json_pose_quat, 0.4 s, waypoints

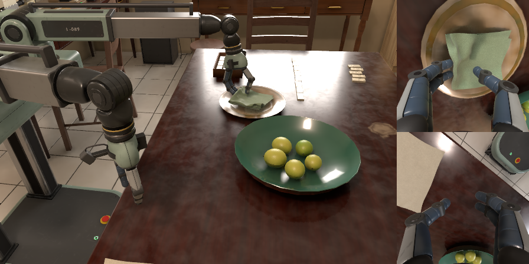R 582 -328 127, 0 0 -100, -59 81 0, 46, tips 0 -33 145, 12 31 147, -12 31 147. L 771 296 50, 19 -8 -98, 91 -37 21, 37, tips 0 28 145, 12 -26 147, -12 -26 146. Camera 837 -791 629, -17 80 -58, 98 18 -5
{"right": {"position": [0.582, -0.328, 0.127], "rotation": [0.002, -0.312, 0.950, -0.002], "gripper": 0.046, "thumb": [0.000, -0.033, 0.145], "index": [0.012, 0.031, 0.147], "middle": [-0.012, 0.031, 0.147]}, "left": {"position": [0.771, 0.296, 0.050], "rotation": [0.088, 0.825, 0.555, 0.057], "gripper": 0.037, "thumb": [0.000, 0.028, 0.145], "index": [0.012, -0.026, 0.147], "middle": [-0.012, -0.026, 0.146]}}

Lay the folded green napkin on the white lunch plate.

{"right": {"thumb": [0.000, -0.032, 0.146], "middle": [-0.012, 0.032, 0.147]}, "left": {"position": [0.777, 0.289, 0.121], "rotation": [0.042, 0.826, 0.556, 0.081], "gripper": 0.050, "thumb": [0.000, 0.035, 0.145], "index": [0.012, -0.033, 0.147], "middle": [-0.012, -0.033, 0.146]}}
